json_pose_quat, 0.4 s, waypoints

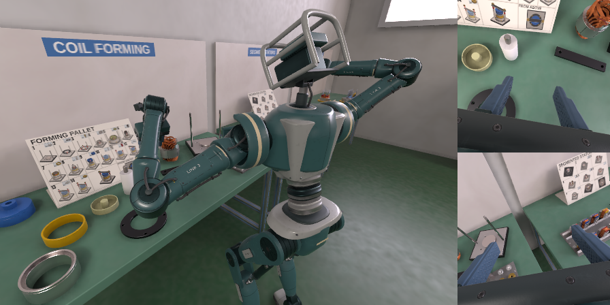R 403 -321 445, 89 0 -47, 1 -100 0, 110. L 330 458 263, 53 8 -85, 17 -99 2, 62. Base. Camera -469 567 599, 78 -45 -43, -49 -87 2
{"right": {"position": [0.403, -0.321, 0.445], "rotation": [0.001, -0.856, -0.003, -0.517], "gripper": 0.110}, "left": {"position": [0.330, 0.458, 0.263], "rotation": [0.016, -0.957, -0.085, -0.277], "gripper": 0.062}, "base": [0.000, 0.000, 0.000]}

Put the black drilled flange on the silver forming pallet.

{"right": {"position": [0.403, -0.321, 0.444]}, "left": {"position": [0.246, 0.524, 0.131], "rotation": [0.010, -0.984, -0.146, -0.099]}}
